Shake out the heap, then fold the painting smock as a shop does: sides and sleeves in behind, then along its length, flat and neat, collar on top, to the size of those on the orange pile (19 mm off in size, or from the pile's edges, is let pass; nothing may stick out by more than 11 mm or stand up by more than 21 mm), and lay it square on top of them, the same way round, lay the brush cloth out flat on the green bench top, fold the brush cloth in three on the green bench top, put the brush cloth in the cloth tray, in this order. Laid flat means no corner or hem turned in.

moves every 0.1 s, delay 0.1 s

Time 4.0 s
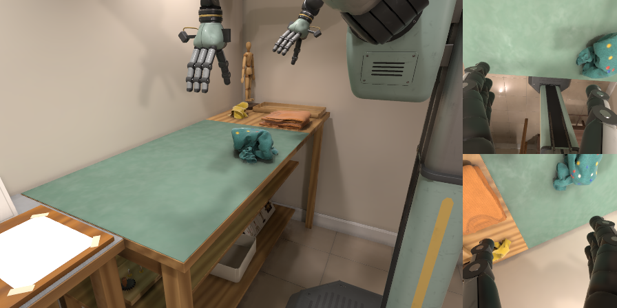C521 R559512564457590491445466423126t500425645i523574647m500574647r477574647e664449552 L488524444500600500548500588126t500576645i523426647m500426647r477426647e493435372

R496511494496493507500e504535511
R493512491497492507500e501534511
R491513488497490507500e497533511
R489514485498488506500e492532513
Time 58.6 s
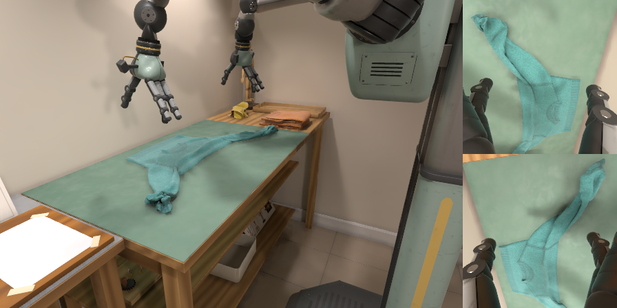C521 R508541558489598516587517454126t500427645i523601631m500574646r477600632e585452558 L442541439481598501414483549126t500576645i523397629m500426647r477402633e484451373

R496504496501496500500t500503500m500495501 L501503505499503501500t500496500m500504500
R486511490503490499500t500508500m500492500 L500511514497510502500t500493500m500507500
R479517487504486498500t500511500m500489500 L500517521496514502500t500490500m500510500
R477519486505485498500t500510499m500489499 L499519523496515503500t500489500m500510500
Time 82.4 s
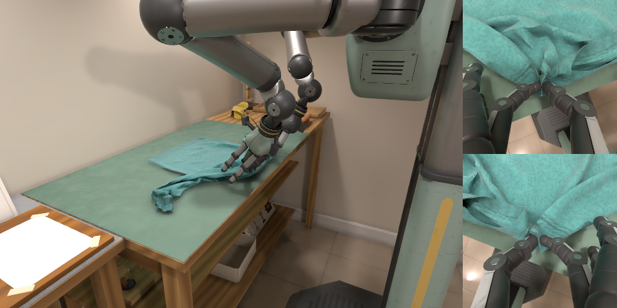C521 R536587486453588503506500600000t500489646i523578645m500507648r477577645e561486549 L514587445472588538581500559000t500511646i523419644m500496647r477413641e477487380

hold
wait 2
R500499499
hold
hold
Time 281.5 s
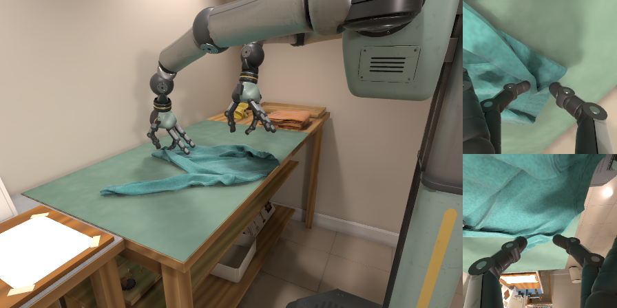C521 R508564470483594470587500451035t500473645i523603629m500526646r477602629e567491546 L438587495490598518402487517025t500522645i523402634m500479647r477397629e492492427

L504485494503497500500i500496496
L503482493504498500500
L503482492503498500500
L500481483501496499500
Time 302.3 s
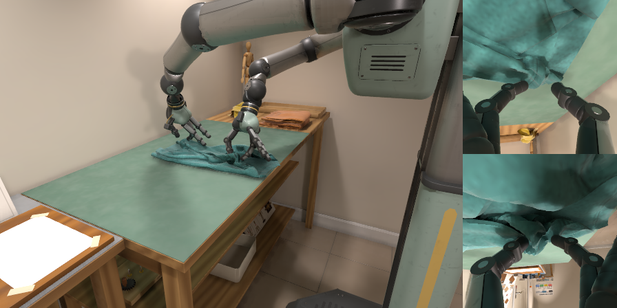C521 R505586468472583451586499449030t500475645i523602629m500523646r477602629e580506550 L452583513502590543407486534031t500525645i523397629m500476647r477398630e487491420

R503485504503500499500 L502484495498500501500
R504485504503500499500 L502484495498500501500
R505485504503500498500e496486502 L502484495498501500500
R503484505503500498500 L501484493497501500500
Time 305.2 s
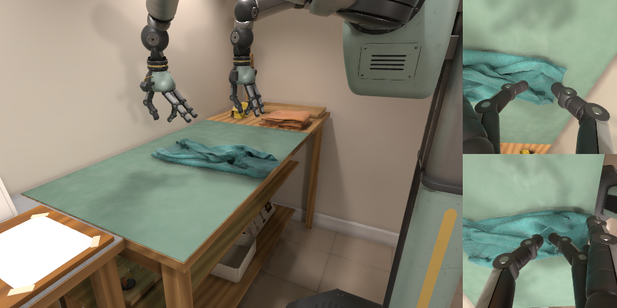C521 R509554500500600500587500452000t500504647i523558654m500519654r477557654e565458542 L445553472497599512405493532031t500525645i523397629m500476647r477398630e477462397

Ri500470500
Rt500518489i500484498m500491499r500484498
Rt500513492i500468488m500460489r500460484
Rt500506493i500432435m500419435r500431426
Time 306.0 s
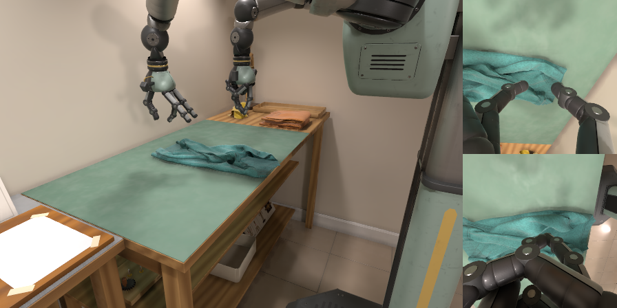C521 R509553500500600500587500452000t500499646i523460544m500507652r477460541e565458542 L445553472497599512405493532031t500525645i523397629m500476647r477398630e477462397

Rt500509492
Rt500511493
Rt500487505i500510490m500475381r500516486
Rt500466508i500495512m500456422r500495512
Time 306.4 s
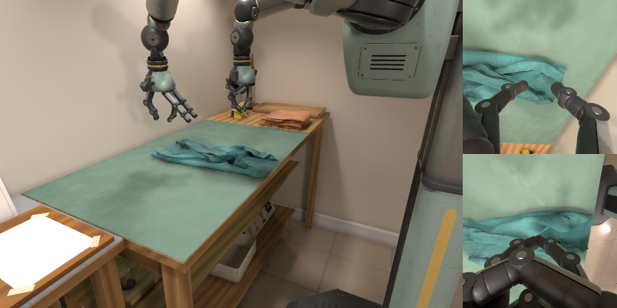C521 R509554500500600500587500452000t500490642i523460542m500498648r477460540e565458542 L445553472497599512405493532031t500525645i523397629m500476647r477398630e477462397

Rt500466507i500495512m500474474r500495512
Rt500465501i500496513m500508501r500495513
Rt500464493i500497514m500508508r500496514
Rt500465491i500498514m500508504r500497514
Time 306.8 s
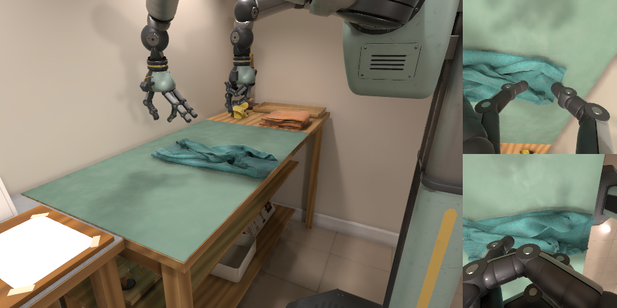C521 R509554500500600500587500452009t500449649i523455555m500475628r477454552e565458542 L445553472497599512405493532031t500525645i523397629m500476647r477398630e477462397

Rt500467488i500498514m500507501r500498514
Rt500476488i500499515m500508503r500499515
Rt500483490i500500515m500509505r500500515
Rt500490494i500501515m500509504r500501515
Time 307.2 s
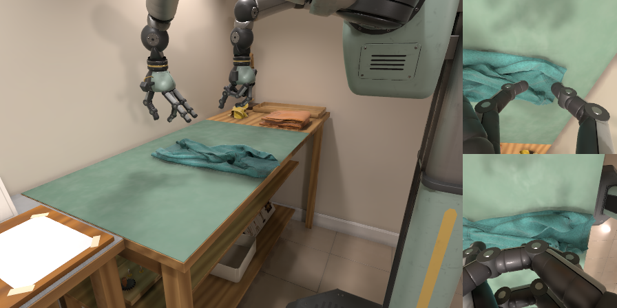C521 R509554500500600500587500452052t500413638i523452572m500483629r477451569e565458542 L445553472497599512405493532031t500525645i523397629m500476647r477398630e477462397

Ri500502515m500508504r500502515
Ri500503515r500502515
Ri500504515r500503515
Ri500505515r500504515
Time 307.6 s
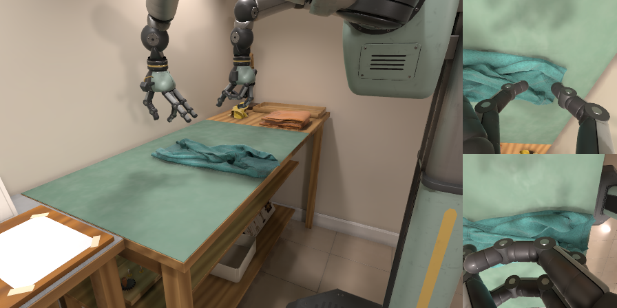C521 R509554500500600500587500452068t500406633i523454590m500491633r477453587e565458542 L445553472497599512405493532031t500525645i523397629m500476647r477398630e477462397

Ri500506515r500505515
Ri500507515r500506514
R501499500i500507513r500507512
Ri500508511r500507510
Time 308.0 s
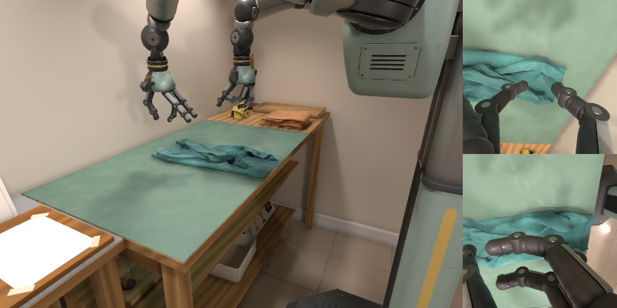C521 R509554500500600500587500452069t500405633i523461608m500492633r477458605e565458542 L445553472497599512405493532031t500525645i523397629m500476647r477398630e477462397

Ri500508509r500508509
Ri500508507r500508509
Ri500509507r500508508
Ri500507502m500494493r500507502
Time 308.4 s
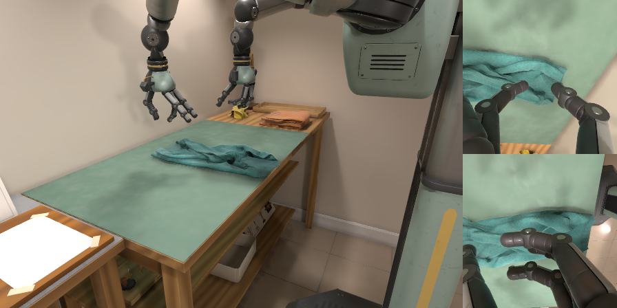C521 R509553500500600500587500452070t500404633i523470619m500492633r477467616e565458542 L445553472497599512405493532031t500525645i523397629m500476647r477398630e477462397

Rt500498499i500507502r500507502
Rt500496498i500507501m500494493r500507502
Ri500507501m500496494r500507502
Rt500499499i500506500m500497494r500507501
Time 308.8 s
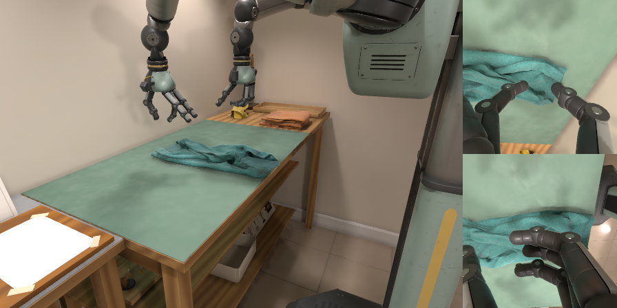C521 R509553500500600500587500452065t500403632i523477621m500486627r477474618e565458542 L445553472497599512405493532031t500525645i523397629m500476647r477398630e477462397

Ri500504498m500498495r500507501
Rt500499500m500499496
hold
hold
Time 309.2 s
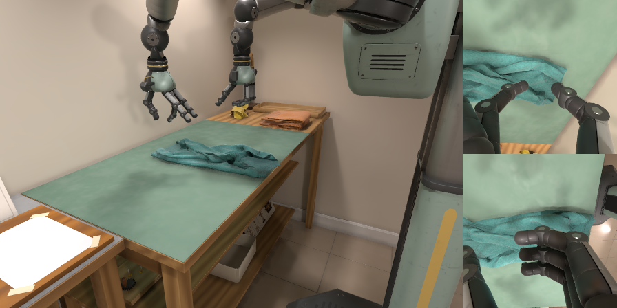C521 R509553500500600500587500452064t500402631i523483619m500483620r477482619e565458542 L445553472497599512405493532031t500525645i523397629m500476647r477398630e477462397

hold
R503514496503498505500e498500498
R504529492505495510500
R505533489505494511500
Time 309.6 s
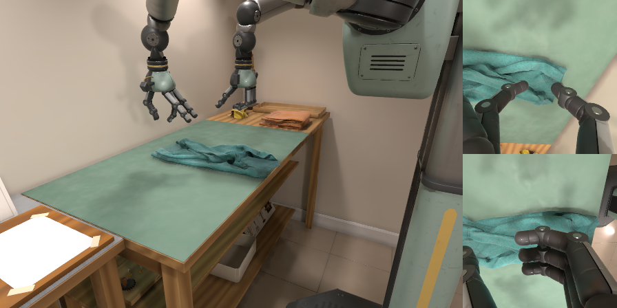C521 R510558499495600503588506454064t500401630i523483619m500483619r477483620e565457542 L445553472497599512405493532031t500525645i523397629m500476647r477398630e477462397

R506532489505495512500
R507532490505494512500
R507532491505494512500e493521499
R506532490505495512500
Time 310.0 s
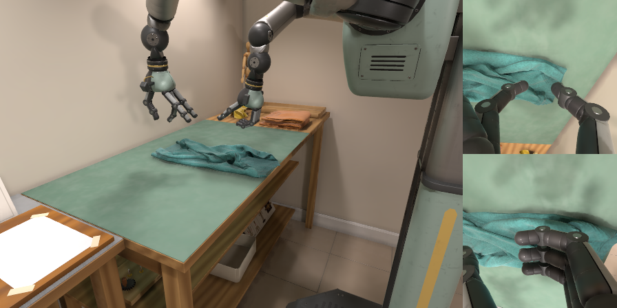C521 R511573495477597509590525463064t500401630i523483619m500483619r477483620e563466542 L445553472497599512405493532031t500525645i523397629m500476647r477398630e477462397

R505529489505495511500
R503518493503496507500
hold
hold
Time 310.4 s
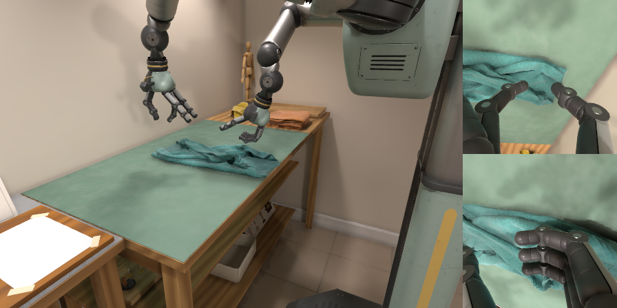C521 R512583492464593512588538470064t500401630i523483619m500483619r477483620e559475541 L445553472497599512405493532031t500525645i523397629m500476647r477398630e477462397

hold
R500508497
R498517495
R497520495
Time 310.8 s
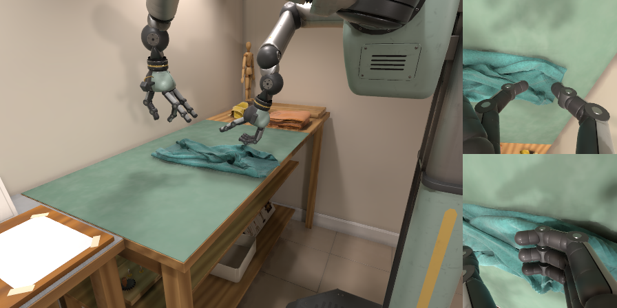C521 R512586491465593512588538470064t500401630i523483619m500483619r477483620e559476541 L445553472497599512405493532031t500525645i523397629m500476647r477398630e477462397

R498518495
R500514496
R500510498
R500508499
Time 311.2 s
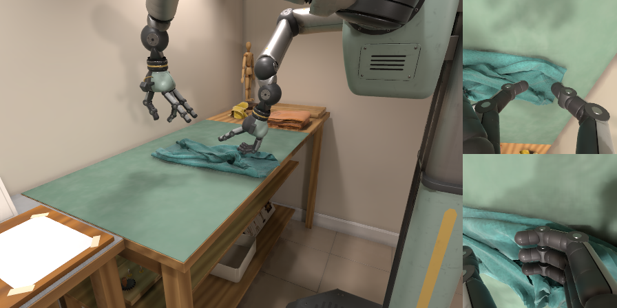C521 R511593490465593512588537470064t500401630i523483619m500483619r477483620e556482539 L445553472497599512405493532031t500525645i523397629m500476647r477398630e477462397

R500507499
R501504499e498501498
hold
R501500499
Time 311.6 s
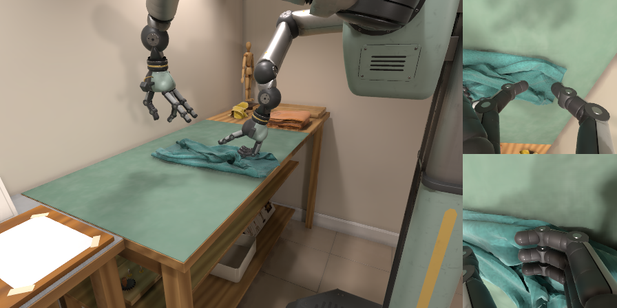C521 R511596490464593512588538470064t500401630i523483619m500483619r477483620e556484538 L445553472497599512405493532031t500525645i523397629m500476647r477398630e477462397

hold
R501499499
R500493499
R500487499
R500484499
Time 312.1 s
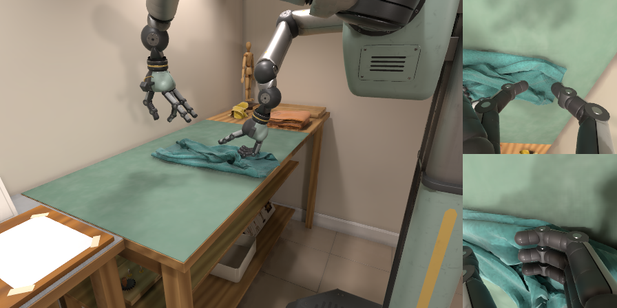C521 R511595490465593512588537470064t500401630i523483619m500483619r477483620e556483538 L445553472497599512405493532031t500525645i523397629m500476647r477398630e477462397

R500484499
R500483499
R499485497
R494488487
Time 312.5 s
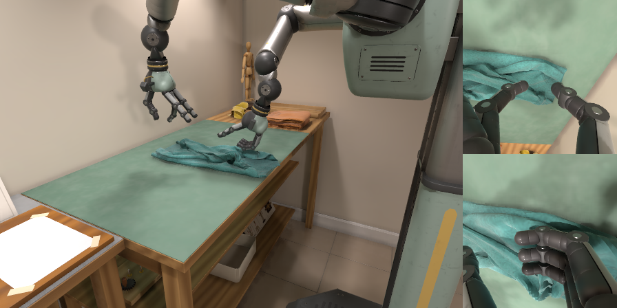C521 R511588489464593512588538470064t500401630i523483619m500483619r477483620e556479539 L445553472497599512405493532031t500525645i523397629m500476647r477398630e477462397

R490491476
R487493470
R487494470e477497473
R488494470
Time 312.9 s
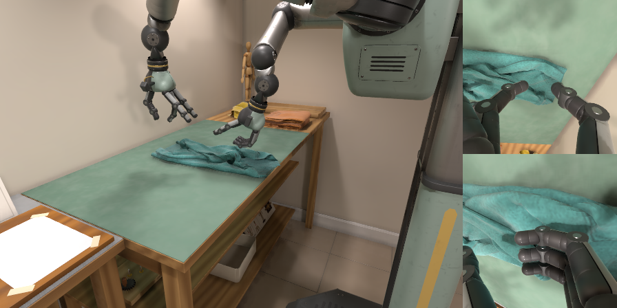C521 R506584481464593512588538470064t500401630i523483619m500483619r477483620e549477532 L445553472497599512405493532031t500525645i523397629m500476647r477398630e477462397

R489494472
R494496482
hold
R501499500
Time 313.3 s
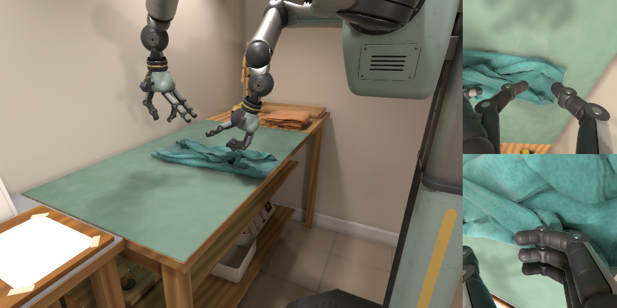C521 R502582470465593512588537470064t500401630i523483619m500483619r477483620e542476522 L445553472497599512405493532031t500525645i523397629m500476647r477398630e477462397

hold
hold
hold
R499505498 L495499488
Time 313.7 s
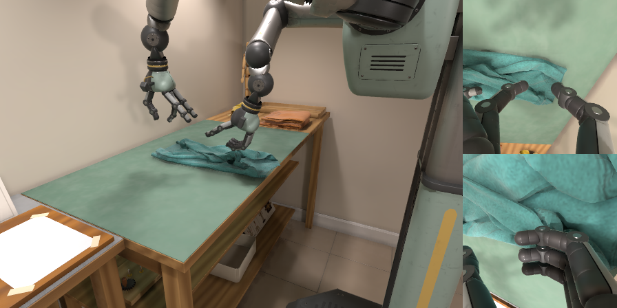C521 R502582470465593512588538470064t500401630i523483619m500483619r477483620e542476522 L445553472497599512405493532031t500525645i523397629m500476647r477398630e477462397

R496511497 L490499477
R495514497 L487499473
R496513497 L488499475
R500512498 L490501479
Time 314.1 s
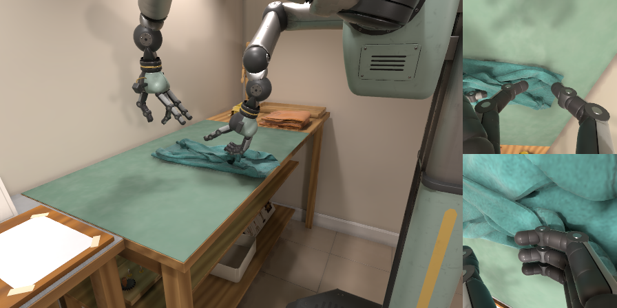C521 R500586469465593512588538470064t500401630i523483619m500483619r477483620e541479520 L441553464497599512405493532031t500525645i523397629m500476647r477398630e475462391

R504510499 L492502483
R505509500 L492503484
R504508501 L492503483
R504508501 L492503483
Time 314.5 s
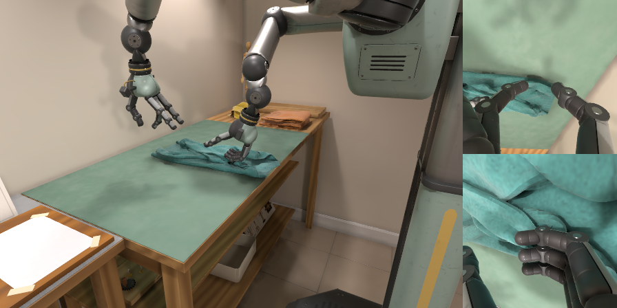C521 R500591469465593512588538470064t500401630i523483619m500483619r477483620e540483519 L436554456497599512405493532031t500525645i523397629m500476647r477398630e474462384

R504508500 L492503483
R503507500 L491503481
R502505500 L488503477
R501504500 L488504475
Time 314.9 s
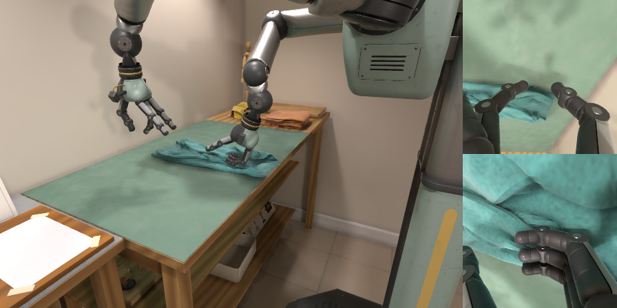C521 R501595469465593512588538470064t500401630i523483619m500483619r477483620e541486520 L432556448497599512405493532031t500525645i523397629m500476647r477398630e473463379

R501504500 L489505475e499501490
R501503500 L493503484
hold
hold
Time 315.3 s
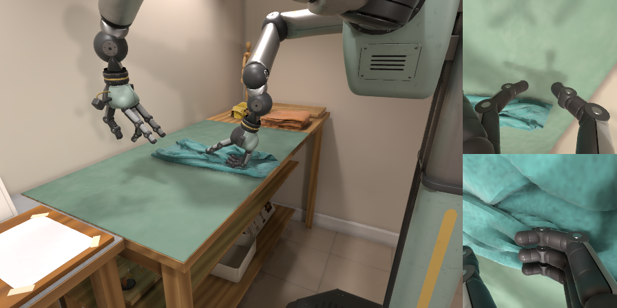C521 R501596469465593512588537470064t500401630i523483619m500483618r477483620e541487519 L427558438497599512405493532031t500525645i523397629m500476647r477398630e473463373

hold
hold
hold
L502499501
hold
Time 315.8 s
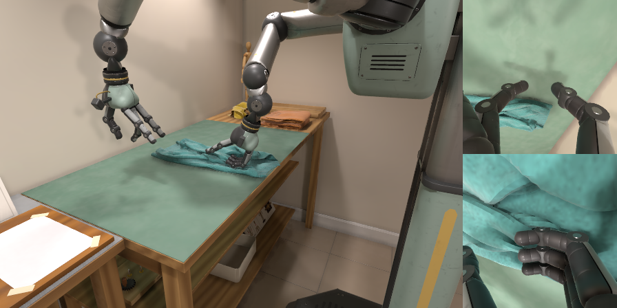C521 R501596469465593512588537470064t500401630i523483619m500482618r477483620e541487519 L427558438497599512405493532031t500525645i523397629m500476647r477398630e473463373

hold
hold
R502489500
R503479500
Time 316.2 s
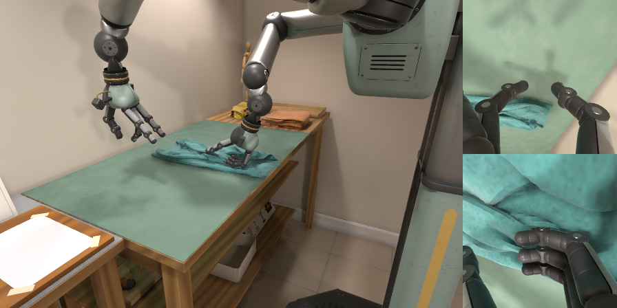C521 R501596469465593512588537470064t500401630i523483619m500483618r477483620e541487519 L427558439497599512405493532031t500525645i523397629m500476647r477398630e473463373

R502475500e500482503
R499476502
R490484507
R481493512
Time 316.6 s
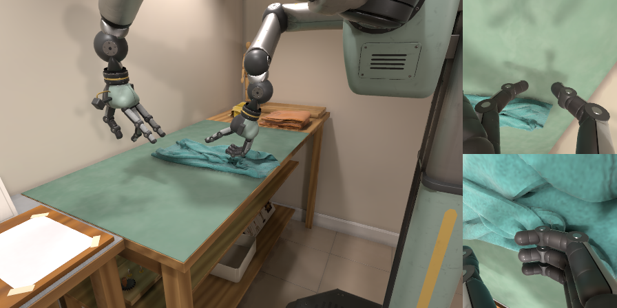C521 R501586469464593512588538470064t500401630i523483619m500483619r477483620e541480521 L427558439497599512405493532031t500525645i523397629m500476647r477398630e473463373

R477498515
R476499515
R476498516
R478497514
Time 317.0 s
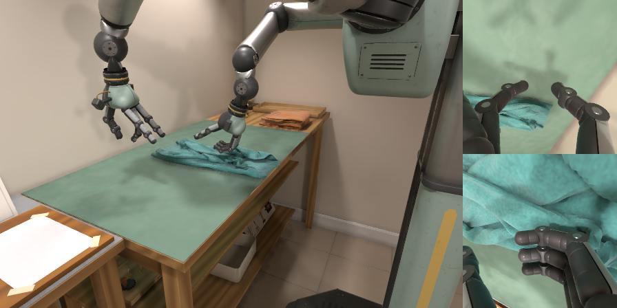C521 R490585476465593512588537470064t500401630i523483619m500483619r477483620e543479523 L427558439497599512405493532031t500525645i523397629m500476647r477398630e473463373

R487497509 L502498500
R497498503
hold
hold
hold
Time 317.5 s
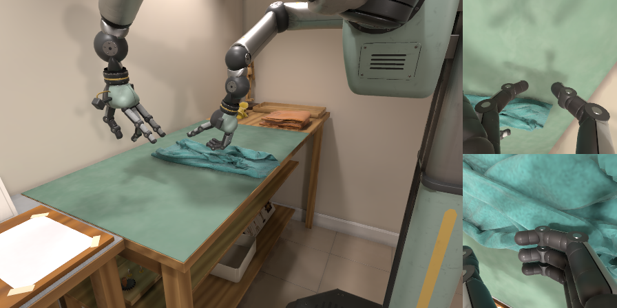C521 R485584479465593512588537470064t500401630i523483619m500483619r477483620e543479524 L427558439497599512405493532031t500525645i523397629m500476647r477398630e473463373

hold
R502500501
hold
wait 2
R501508500e498504497
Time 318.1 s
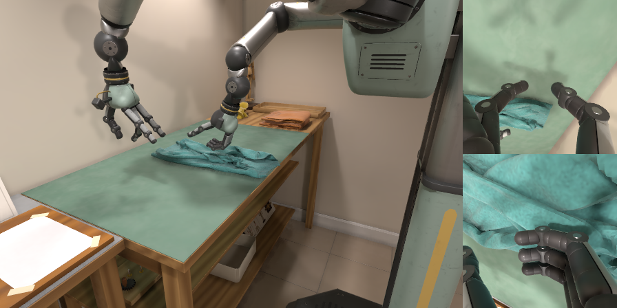C521 R485585479464593512588538470064t500401630i523483619m500483619r477483620e543479524 L427558439497599512405493532031t500525645i523397629m500476647r477398630e473463373

R501516500
R501520500
R501519500
R502516500
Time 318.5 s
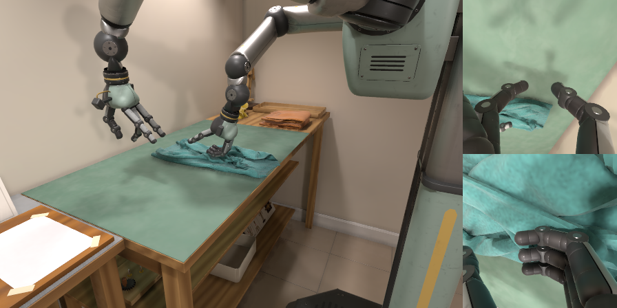C521 R485592479465593512588537470064t500401630i523483619m500483619r477483620e542482523 L427558439497599512405493532031t500525645i523397629m500476647r477398630e473463373

R501511500
R502506500
hold
R501492501
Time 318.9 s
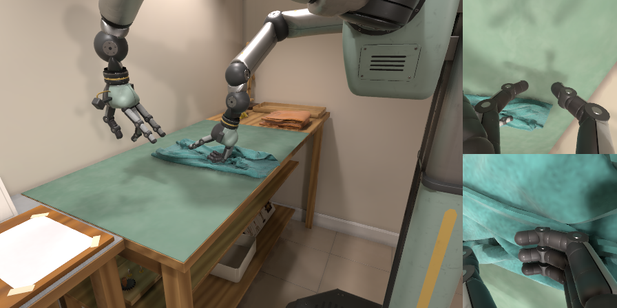C521 R485596479465593512588537470064t500401630i523483619m500483619r477483619e542486522 L427558439497599512405493532031t500525645i523397629m500476647r477398630e473463373

R501484501
R501481500
R498482500
R482487502
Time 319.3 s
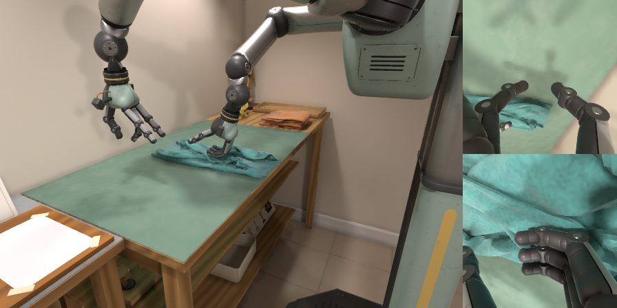C521 R485590479464593512588538470064t500401630i523483619m500483619r477483620e543483523 L427558439497599512405493532031t500525645i523397629m500476647r477398630e473463373

R466494504e491498486
R459497504
R461499503
R477511501
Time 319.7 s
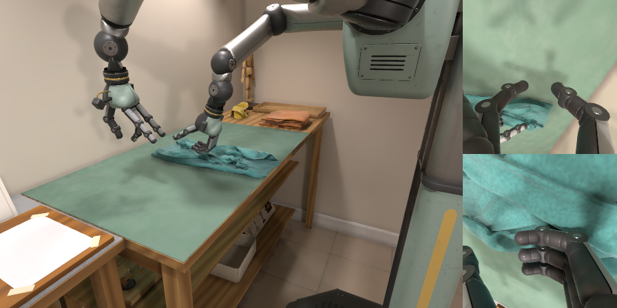C521 R470587481465593512588537470064t500401630i523483619m500483619r477483620e540481518 L427558439497599512405493532031t500525645i523397629m500476647r477398630e473463373

R493523501
R501521501
R502514501
R502506500
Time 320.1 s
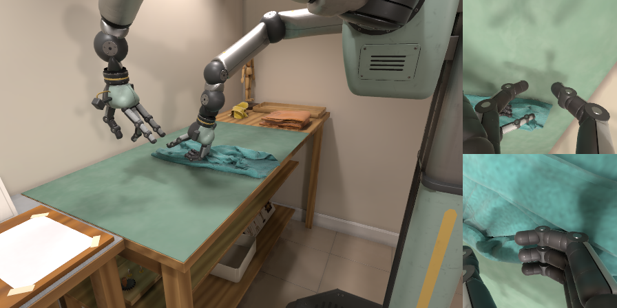C521 R465596481465593512588537470064t500401630i523483619m500483619r477483620e537487514 L427558439497599512405493532031t500525645i523397629m500476647r477398630e473463373

R502500500
R502491500
R502484500
R501480501
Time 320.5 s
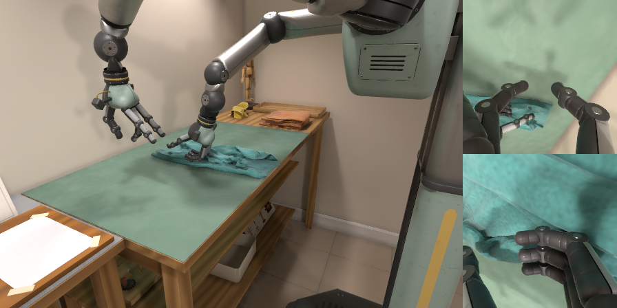C521 R466594481464593512588538470064t500401630i523483619m500483619r477483620e537487514 L427558439497599512405493532031t500525645i523397629m500476647r477398630e473463373

R499481501
R485486505500497501500
R470493509500493501500e494498488
R463496511500491501500
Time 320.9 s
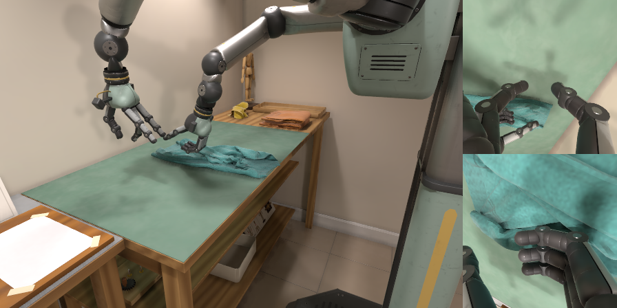C521 R461588482463592511588538473064t500401630i523483619m500483619r477483620e538483515 L427558439497599512405493532031t500525645i523397629m500476647r477398630e473463373

R465499509500491501500
R479512506500494501500
R493523502
R501521501
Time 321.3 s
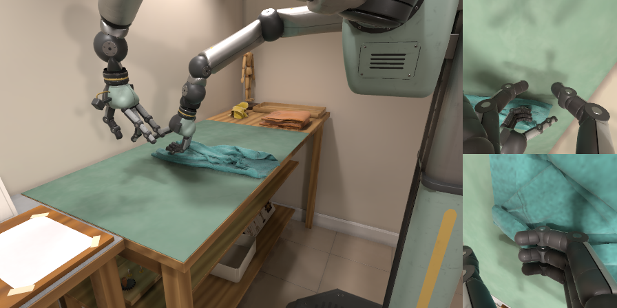C521 R448591485462592507591538483064t500401630i523483619m500483619r477483620e535486508 L427558439497599512405493532031t500525645i523397629m500476647r477398630e473463373

R503513500
R502505500
R502500500
R502491501
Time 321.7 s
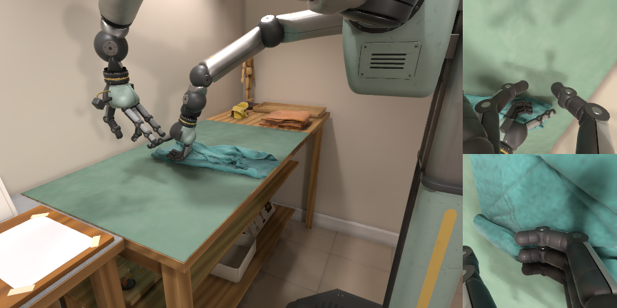C521 R448596485462592507590539483064t500401630i523483619m500483619r477483619e534490506 L427558439497599512405493532031t500525645i523397629m500476647r477398630e473463373

R501484501
R501480500
R500480500
R489486508
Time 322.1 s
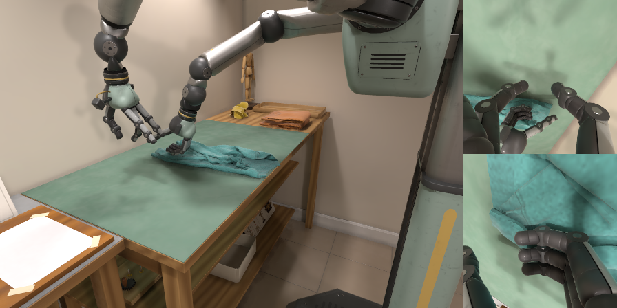C521 R448590485461592507590539483064t500401630i523483619m500483619r477483619e535487508 L427558439497599512405493532031t500525645i523397629m500476647r477398630e473463373

R476494515
R470498517
R472500516
R484510510
